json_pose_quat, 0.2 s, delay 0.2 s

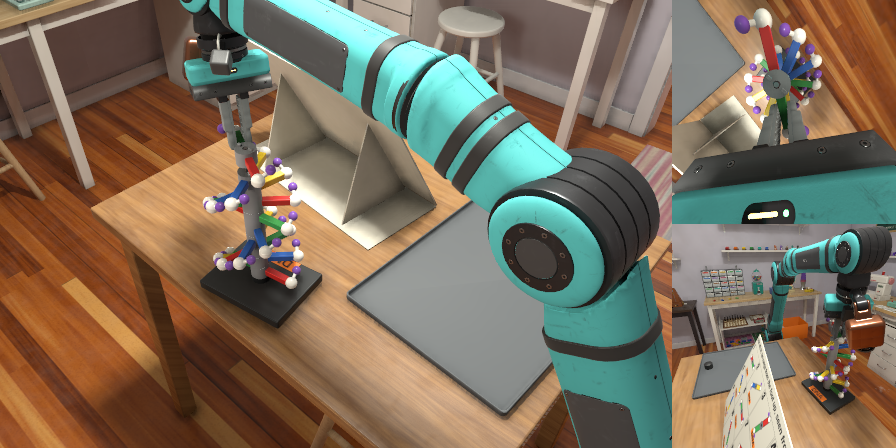R 822 198 1031, -24 4 -97, 18 98 0, 11. Camera 107 462 1524, 64 -39 -66, -52 -86 0
{"arm": {"position": [0.822, 0.198, 1.031], "rotation": [0.120, -0.090, -0.989, -0.010], "gripper": 0.011}}

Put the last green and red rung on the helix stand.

{"arm": {"position": [0.822, 0.197, 1.022], "gripper": 0.000}}
